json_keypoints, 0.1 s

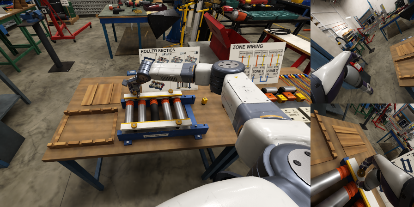R 696 -198 131, -1 -1 -100, 98 21 -1, 39, tips 15 20 124, 24 74 126, 6 74 125, -10 40 66, -22 39 60. L 441 395 485, 42 0 -91, -91 0 -42, 96, tips 15 12 123, 21 -106 124, 4 -106 125, -13 -107 122, -28 -104 102. Base. Camera 121 -37 659, 61 -31 -72, -45 -89 0
{"right": {"points": [696.7, -197.1, 251.3, 666.9, -204.2, 131.5, 725.1, -191.7, 131.1], "thumb": [14.9, 19.5, 124.5], "index": [23.7, 74.3, 125.8], "middle": [6.4, 73.7, 125.3], "ring": [-9.7, 39.6, 65.7], "little": [-21.7, 39.0, 59.8]}, "left": {"points": [389.8, 395.5, 593.5, 388.1, 395.3, 460.2, 493.2, 395.2, 509.3], "thumb": [15.0, 12.0, 123.1], "index": [21.1, -105.7, 124.2], "middle": [4.0, -106.2, 125.3], "ring": [-12.6, -106.9, 121.5], "little": [-28.2, -104.4, 102.2]}, "base": [0.0, 0.0, 0.000]}

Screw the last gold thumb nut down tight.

{"right": {"points": [698.4, -197.8, 253.3, 673.1, -212.8, 133.3, 723.6, -182.9, 133.3], "thumb": [14.7, 19.6, 124.5], "index": [23.8, 74.7, 125.7], "middle": [6.4, 73.0, 125.2], "little": [-21.5, 39.0, 59.8]}, "left": {"points": [390.2, 395.6, 593.2, 388.3, 395.5, 460.0, 493.5, 395.3, 509.0]}, "base": [0.0, 0.1, 0.000]}
